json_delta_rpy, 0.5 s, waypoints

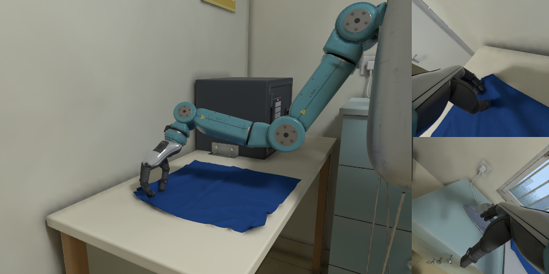R 403 76 1115, -1 0 -100, 100 0 -1, 96, tips 15 -12 123, 21 106 124, 4 106 125. L -170 688 767, -2 1 -100, 98 -21 -3, 25, tips 15 -27 124, 21 -67 125, 4 -67 125. Camera -757 176 1091, 84 50 -23, 51 -86 -1

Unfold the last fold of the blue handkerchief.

{"right": {"position": {"x": -0.1, "y": 0.0, "z": 0.0}}, "left": {"position": {"x": 0.0, "y": 0.0, "z": -3.7}, "rotation": {"roll": 0.0, "pitch": -0.1, "yaw": 0.0}, "grip": 0.27, "thumb": {"thumb_x": 0.1, "thumb_y": 0.3, "thumb_z": 0.1}, "index": {"index_x": 0.0, "index_y": -0.2, "index_z": 0.0}, "middle": {"middle_x": 0.0, "middle_y": -0.1, "middle_z": 0.1}}}
